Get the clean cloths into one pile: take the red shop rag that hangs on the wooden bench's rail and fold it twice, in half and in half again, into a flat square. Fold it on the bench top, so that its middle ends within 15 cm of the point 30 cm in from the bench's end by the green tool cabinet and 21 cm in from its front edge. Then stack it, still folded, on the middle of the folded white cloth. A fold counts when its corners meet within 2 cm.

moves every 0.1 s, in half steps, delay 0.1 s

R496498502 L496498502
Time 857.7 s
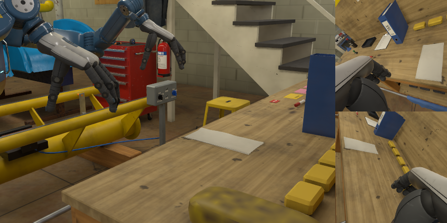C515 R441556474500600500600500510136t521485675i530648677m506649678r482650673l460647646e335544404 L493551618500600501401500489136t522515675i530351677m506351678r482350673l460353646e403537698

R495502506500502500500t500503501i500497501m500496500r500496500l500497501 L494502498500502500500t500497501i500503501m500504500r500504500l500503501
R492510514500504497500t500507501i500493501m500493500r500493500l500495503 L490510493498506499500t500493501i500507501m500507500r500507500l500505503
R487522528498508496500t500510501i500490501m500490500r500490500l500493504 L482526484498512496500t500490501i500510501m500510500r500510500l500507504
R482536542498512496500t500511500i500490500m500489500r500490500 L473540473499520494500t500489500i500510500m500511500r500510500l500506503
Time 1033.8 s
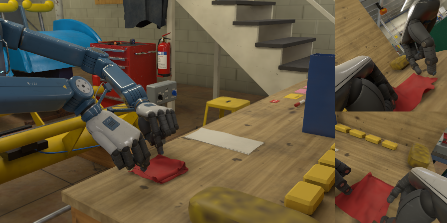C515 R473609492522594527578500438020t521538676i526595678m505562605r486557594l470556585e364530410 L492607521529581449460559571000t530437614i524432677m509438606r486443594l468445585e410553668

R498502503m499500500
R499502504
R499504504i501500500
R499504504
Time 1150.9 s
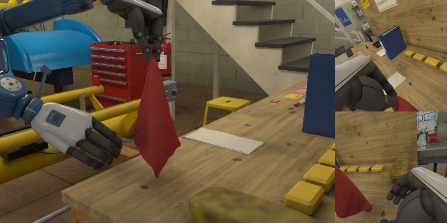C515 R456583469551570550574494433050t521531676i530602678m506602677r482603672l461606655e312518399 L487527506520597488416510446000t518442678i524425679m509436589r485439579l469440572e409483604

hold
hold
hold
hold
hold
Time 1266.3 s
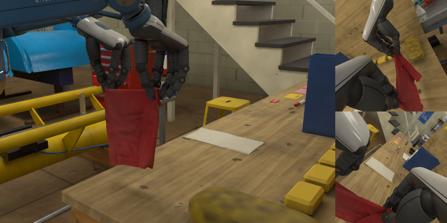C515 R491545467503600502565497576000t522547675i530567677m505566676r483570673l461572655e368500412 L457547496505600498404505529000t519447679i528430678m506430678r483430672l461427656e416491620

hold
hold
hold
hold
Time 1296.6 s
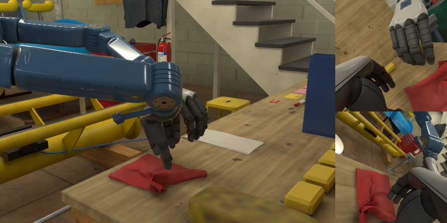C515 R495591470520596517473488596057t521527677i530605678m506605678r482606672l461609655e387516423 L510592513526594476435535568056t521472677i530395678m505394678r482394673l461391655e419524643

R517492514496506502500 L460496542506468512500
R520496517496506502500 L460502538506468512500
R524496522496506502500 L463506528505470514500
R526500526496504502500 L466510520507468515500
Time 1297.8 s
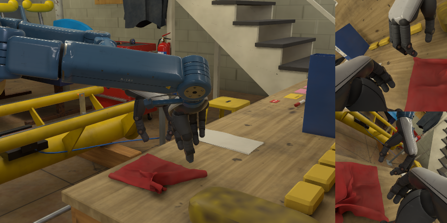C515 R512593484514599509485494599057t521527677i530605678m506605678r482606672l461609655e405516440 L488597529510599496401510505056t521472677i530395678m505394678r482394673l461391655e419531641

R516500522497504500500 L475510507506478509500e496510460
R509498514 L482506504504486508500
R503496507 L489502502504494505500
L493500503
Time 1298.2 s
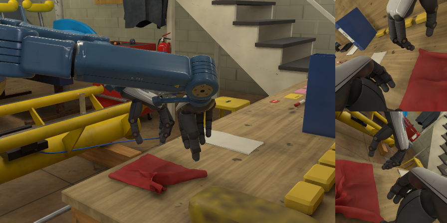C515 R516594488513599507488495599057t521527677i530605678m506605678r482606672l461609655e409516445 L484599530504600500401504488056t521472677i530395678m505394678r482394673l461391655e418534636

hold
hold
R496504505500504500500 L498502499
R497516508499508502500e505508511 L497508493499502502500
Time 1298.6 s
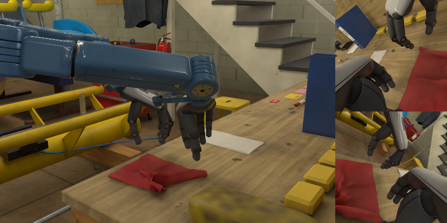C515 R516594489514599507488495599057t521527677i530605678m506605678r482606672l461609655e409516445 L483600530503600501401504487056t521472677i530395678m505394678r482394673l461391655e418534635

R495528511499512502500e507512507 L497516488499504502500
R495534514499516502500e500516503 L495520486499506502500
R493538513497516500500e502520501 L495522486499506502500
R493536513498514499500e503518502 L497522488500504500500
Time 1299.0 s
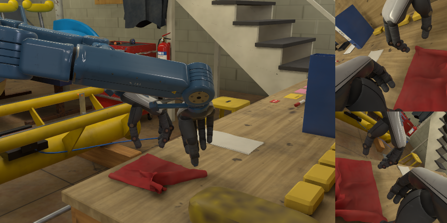C515 R516600490512599505497496600057t521527677i530605678m506605678r482606672l461609655e408517443 L483603528502600501401502490056t521472677i530395678m505394678r482394673l461391655e417536633

R495530511500508500500 L497520493500502500500
R495522506501504498500 L497516498
R496520505 L497516500
R496516502 L497516500
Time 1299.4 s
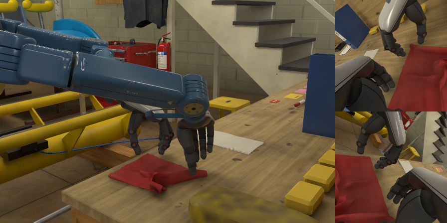C515 R516607492512599503504496600057t521527677i530605678m506605678r482606672l461609655e407519442 L483608525501600501400501492056t521472677i530395678m505394678r482394673l461391655e417538631

R497514500 L496514502
R496514502 L496514502
R498512503 L499510502
R498506503 L498508503
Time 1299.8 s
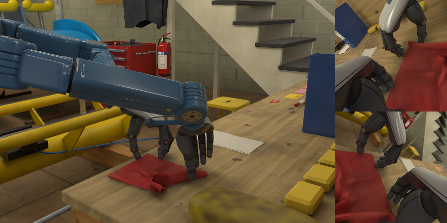C515 R516612492513599503504496600057t521527677i530605678m506605678r482606672l461609655e407522443 L483612525501600501400501492056t521472677i530395678m505394678r482394673l461391655e416540631

Rt500501500
L499508502t501500500
R499504502
Lt501501499
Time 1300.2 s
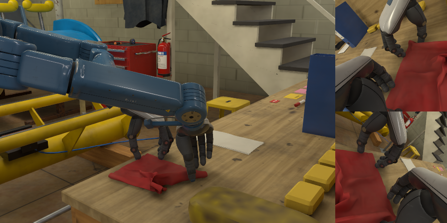C515 R516612492513599503504497600057t521527677i530605678m506605678r482606672l461609655e407522443 L483612525501600500400501492056t521472677i530395678m505394678r482394673l461391655e416541631

hold
L499498502
Rt500501500 L498488503
L496482502500492500500e501490486
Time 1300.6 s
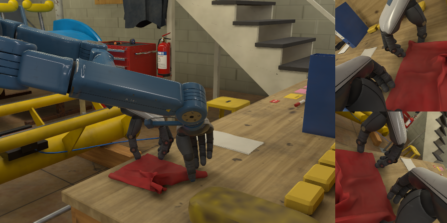C515 R516612492513599502504497600057t521527677i530605678m506605678r482606672l461609655e407522443 L483612525501600500400501492057t521473676i530395678m505394678r482394673l461391655e416541631

Rt500501500 L493482500500482500500t500499501e499490474
L490488500500474500500
L488496499502470501500
L490500500503468500500
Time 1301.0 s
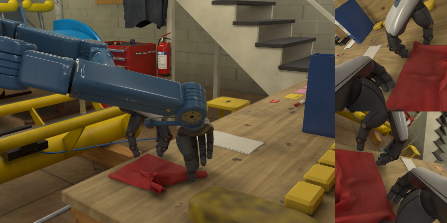C515 R516612492513599502504497600056t522528677i530605678m506605678r482606672l461609655e407522443 L482609525501600500402501480056t522472677i530395678m505394678r482394673l461391655e416539628

L488502499503470500500
L493508500502482501500
L497514500500494500500
R498504503 L498516503
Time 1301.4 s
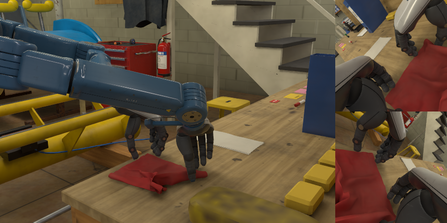C515 R516612492513599502504497600056t522528676i530605678m506605678r482606672l461609655e407522443 L480610525501600501408501461056t522472677i530395678m505394678r482394673l461391655e415541621

Rt499501500 L498512503
L498510503
hold
Lt499501500
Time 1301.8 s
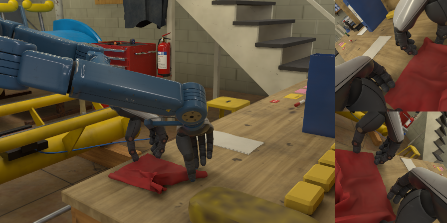C515 R516612492513599502504497600056t521528676i530605678m506605678r482606672l461609655e407522443 L480612525501600500408501461056t522472677i530394678m505394678r482394673l461391655e414543620

hold
Rt500502500i500499500m500499500r500499500l500498500 Lt500499500i500503500m500502500r500502500l500501500
R498506503t500505500i500495500m500495500r500495500l500495500 L499510502t500495500i500506500m500505500r500505500l500505500
R496506505l500495500 Lm500505500
Ri500495500m500495500r500495500l500495500 L499510502i500506500m500505500r500505500l500505500
R495506506i500495500m500495500r500496500l500495500 L500510503t500495500i500506500m500505500r500505500l500505500
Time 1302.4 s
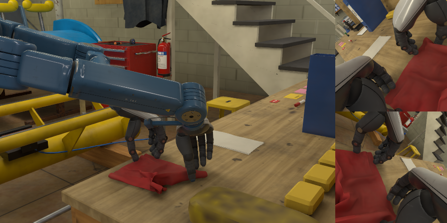C515 R515612492513599502504497600052t521528677i530601678m506601678r482602672l461604655e407522443 L480612524501600500408501461050t521471677i530399678m506399678r482399673l461396655e414543620

R495506506t501506500m500495500r500496500l500495500 L502510501t501494500i500506500m500505500r500505500l500505500
R495506506i500495500m500495500r500496500l500495500 Li500506500m500505500r500505500l500505500
R494506505t501507500i500495500m500495500r500496500l500495500 L500510503t501493500i500506500m500505500r500505500l500505500
R494506505t501508500i500495500m500495500r500496500l500495500 L500510503t501492500i500506500m500505500r500505500l500505500
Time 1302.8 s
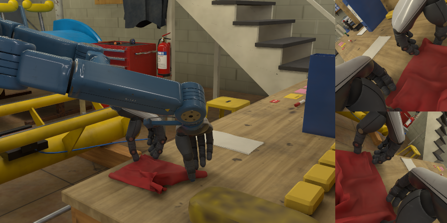C515 R515612492513599502504498600045t520529677i530595678m506595678r482597672l461598655e407522443 L480612524501600500408501461043t520470677i530405678m506405678r482405673l461402655e414543620

R495506506t502508499i500495500m500495500r500496500l500495500 L502512501t501492500i500506500m500505500r500505500l500505500
R495506506t502509499i500495500m500495500r500496500l500495500 Lt502490499i500506500m500505500r500505500l500505500
R495506506t502509499i500495500m500495500r500496500l500495500 Lt502489499i500506500m500505500r500505500l500505500
R494506505i500495500m500495500r500496500l500495500 L502512504t502489499i500506500m500505500r500505500l500505500
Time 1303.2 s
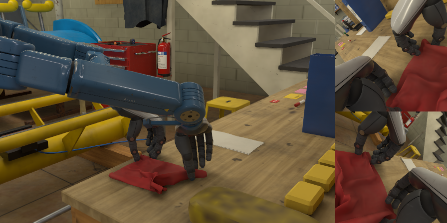C515 R515612492513599502504497600034t519533677i530589678m506588678r482592672l461591655e407522442 L481612524500600500408500461033t519466677i530412678m506412678r482411673l461408655e414542619

Rt502507500i500495500m500495500r500496500l500495500 L502512501t502491500i500507500m500506500r500505500l500505500
R494506505502500501500t503507500i500495500m500495500r500496500l500495500 Lt501492500i500507500m500506500r500505500l500505500
R494506505t503507500i500495500m500495500r500496500l500495500 Lt502491499i500507499m500506499r500505500l500505500
R494506505t503508500i500495500m500495500r500496500l500495500 L500512503t502490499i500507500m500506500r500505500l500505500
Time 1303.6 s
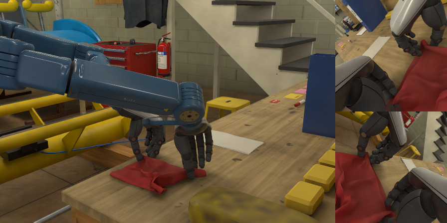C515 R514612493513599502504498600024t519538677i530583678m506582678r482587672l460585655e406522442 L481612524501600500408500461019t519460678i530420679m506419678r482418673l461414655e414542619

R494506505t502508500i500494500m500495500r500496500l500495500 L503512502t502489499i500506500m500505500r500505500l500505500
Rt502508500i500494500m500495500r500496500l501495500 Li500506500m500505500r500505500l500505500
R494506505t502509500i500494500m500495500r500496500l501495500 Lt502491499i500506499m500505500r500505500l500506500
Rt502510499i500494499m500495500r500496500l500495500e506502509 L502512504t502490499m500505500r500505500l500506500
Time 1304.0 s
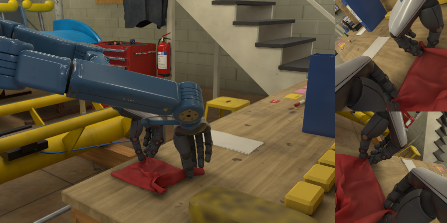C515 R514612493513599502504497600012t519543677i530577679m506576678r482582672l461579655e406522442 L481612523500600500408500461007t519454678i530427679m506425678r482424673l460421655e414542618

Rt502510499i500494499m500495500r500495500l500495500 Lt503489499m500505500r500505500l501505500
Rt503510499i500495499m500496500r500495500 L502512504502498497500t503489499
Rt502508500r500495500 Lt503488499
R496504502t502508500r500495500 L504512505t503487499l500501500
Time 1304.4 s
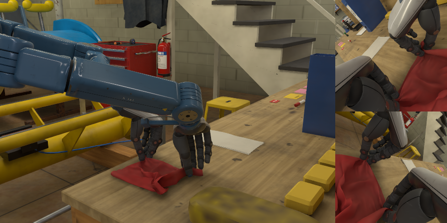C515 R513612494513599502504497600000t520551677i530571678m506570678r482576673l461573655e406521442 L481612523500600500408500461000t518451678i530430678m505430678r482429673l461427655e414542618

R496498502t502509499r500495500 L503506507t503486498
R498490503t502511499 L503498507t504486496i500503499m500502499e501492496
R499480502t502511497i499496499m500497499 L503486507t504477493i499509497m501505497
R497470500t503520493i499490496m501495497 L499474504t504469489i499514495m501508496
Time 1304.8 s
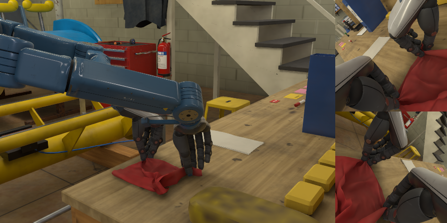C515 R514611494513599503504497600000t520554679i530573679m505571679r482570673l461573655e406521441 L482611523501600501408501460000t520447679i530429678m505429679r482430673l461427655e414541618

R494462501t504528489i498484494m501492496 L494464501t504467488i498516494m501508496
R493462503t503521493i499489496m501495497 L494464501
R496476502t502517495i498491497 L497478500
L499492502
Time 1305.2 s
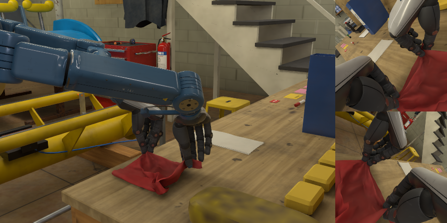C515 R513604494513599503504497600000t520555678i531572679m506571679r482570673l461573655e405518440 L482605523502600501408502460000t519446678i530429678m506429679r482430673l461427655e415538619

R499500502m500495498 Lt505468488
hold
hold
hold
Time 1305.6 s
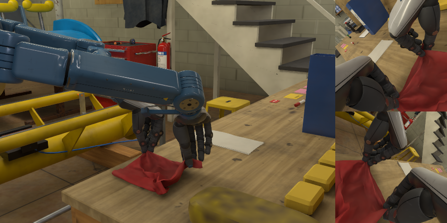C515 R513605494513599503504497600000t519554678i530572679m506570679r482570673l461573655e405518440 L482605523501600501408502460000t519446678i530429678m506429679r482430673l461427655e415538619

hold
hold
hold
hold
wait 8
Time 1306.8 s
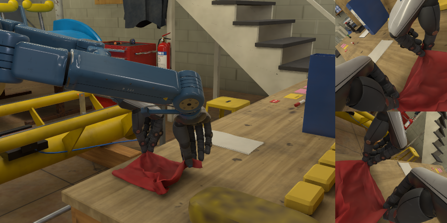C515 R513605494513599503504497600000t519554678i530572679m506570679r482570673l461573655e405518440 L482605523501600501408502460000t519446678i530429678m506429679r482430673l461427655e415538619

hold
hold
hold
hold
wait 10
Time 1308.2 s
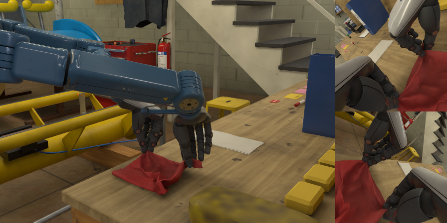C515 R513605494513599503504497600000t519554678i530572679m506570679r482570673l461573655e405518440 L482605523501600501408502460000t519446678i530429678m506429679r482430673l461427655e415538619

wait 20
R496490502 L497492500
R494484498 L494486498
R492474494 L491476496
R489466492 L489468492
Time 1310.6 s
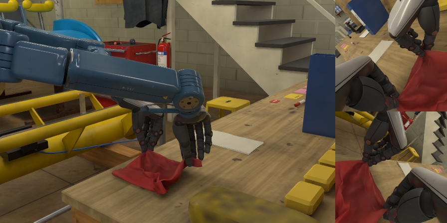C515 R513603493513599503504497600000t519554678i530572679m506570679r482570673l461573655e404517439 L482604523501600501408502460000t519446678i530429678m506429679r482430673l461427655e415537618

R488458489e501482498 L488458489
R488452486 L487454488e500476480
R486448485 L485450487e498474482
R484448484 L483448486e498474479
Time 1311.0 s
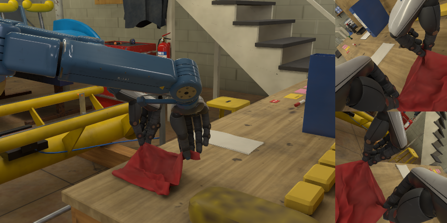C515 R511596491513599503504497600000t519554678i530572679m506570679r482570673l461573655e402512436 L480596520502600501408502460000t519446678i530429678m506429679r482430673l461427655e415533617

R482448480 L481448482500502500500e499466477
R482444480t503521493i499490496 L481444479e499450477
R479440478500500503500t503519494 L479442478502504501500e497450473
R479438475t504522493i499489496m500495497 L476440478502504501500e495460476
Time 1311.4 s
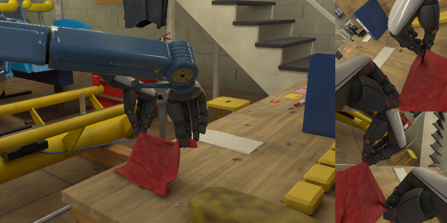C515 R508584486513599503504496600000t519554678i530572679m506571679r482570673l461573655e397508432 L476585516502600501408502461000t519446678i530429678m506429679r482430673l461427655e416525614

R477440474499502504500t504524492i499487495m501494497 L476440475500504500500e494458471
R477440474t504526491i499486495m501493497 L476438475500504500500e495444472
R476438475t504529489i499485494m501492496 L476438475500504500500
R477438474500500503500t504531488i498483493 L476438475500504500500e489458470
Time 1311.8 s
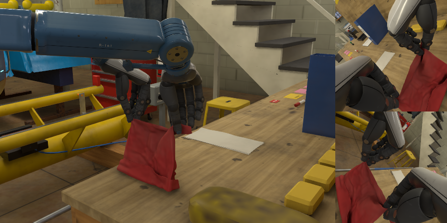C515 R504572480512599503505496600000t520555678i530572679m506571679r482570673l461573655e392502428 L472572510502600501407502464000t519446678i530429678m506429679r482430673l461427655e415514610

R479438475500502503500 L476438475500506500500e488442469
R480438476499502504500 L478438476500506500500e486440475
R479438475 L478438476500506500500e485458472
R482438477499502504500 L478438476500506500500e483454476
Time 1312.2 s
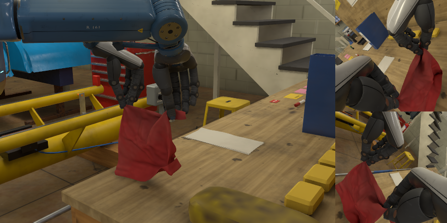C515 R499559474510599503506496600000t519555678i530572679m505571679r482570672l461573655e388499425 L467560504503600502406503467000t519446678i530429678m506429679r482430673l461427655e413502606

R482446480 L480448480500506500500e482448477
R486454485 L482454484e484462481
R489468487t504528490i499485494 L485466489498502499500e490484483
R493478493499500502500t505530489i499484494 L492478494
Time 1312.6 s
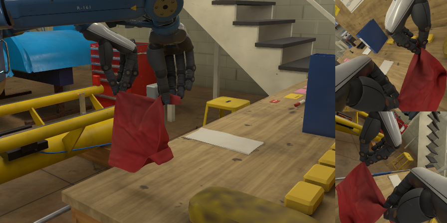C515 R496548469509600503507496600000t519555678i530572679m505571679r482570672l461573655e385496423 L463548499503600502404503471000t519446678i530429678m506429679r482430673l461427655e410491602

Rt504523492i499488495m501494497 L497490498500502500500
Rt503517495i499491497m501495498
hold
R496496502
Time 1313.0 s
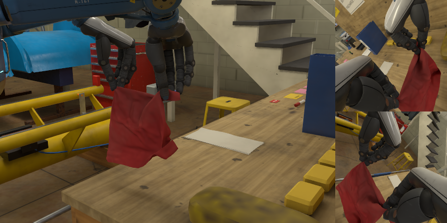C515 R495545468508600503507496600000t520554678i530571678m506571679r482570673l461573655e385495423 L463546498503600501404503472000t519446678i530429678m506429679r482430673l461427655e410490601

hold
hold
hold
hold
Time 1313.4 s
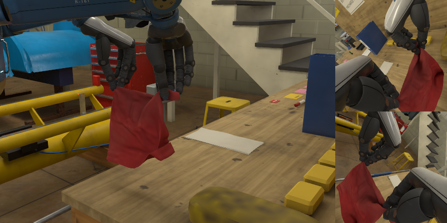C515 R495545468508600503507497600000t520555678i531572679m506571679r482570673l461573655e385495423 L463546498503600501404503472000t519446678i530429678m506429679r482430673l461427655e410490601

hold
hold
hold
hold
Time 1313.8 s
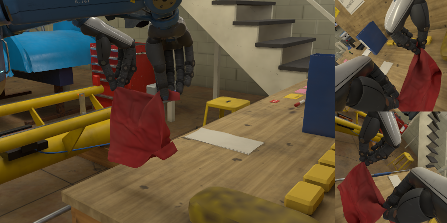C515 R495545467508600503507496600000t520555678i531572679m506571679r482570673l461573655e385495423 L463546498503600501404503472000t519446678i530429678m506429679r482430673l461427655e410490601

hold
hold
hold
hold
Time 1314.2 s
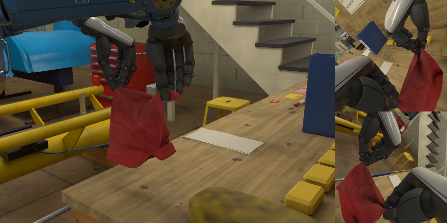C515 R495545468508600503507497600000t520555678i531572679m506571679r482570673l461573655e385495423 L463546498503600501404503472000t519446678i530429678m506429679r482430673l461427655e410490601

hold
hold
hold
hold
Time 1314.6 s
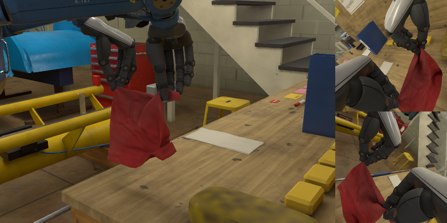C515 R495545468508600503507496600000t520555678i531572679m506571679r482570673l461573655e385495423 L463546498503600501404503472000t519446678i530429678m506429679r482430673l461427655e410490601

hold
hold
hold
hold
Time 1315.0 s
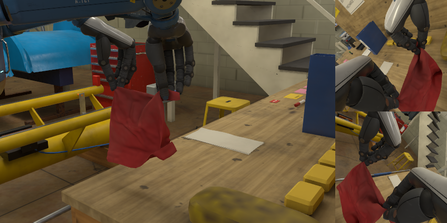C515 R495545468508600503507496600000t520555678i531572679m506571679r482570672l461573655e385495423 L463546498503600501404503472000t519446678i530429678m506429679r482430673l461427655e410490601

hold
hold
hold
R500500500500504500500 L499502502500502500500
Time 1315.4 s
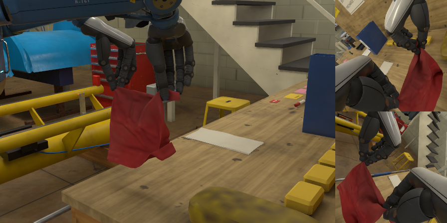C515 R495545468508600503507497600000t520555678i531572679m506571679r482570673l461573655e385495423 L463546498503600501404503472000t519446678i530429678m506429679r482430673l461427655e410490601

R501506498500510500500 L501506498500504500500
R505514494500516500500 L505514494500508497500
R507520490500522500500 L508520489500512497500
R511526488502528501500t503519494i498490496 L511526485500516497500
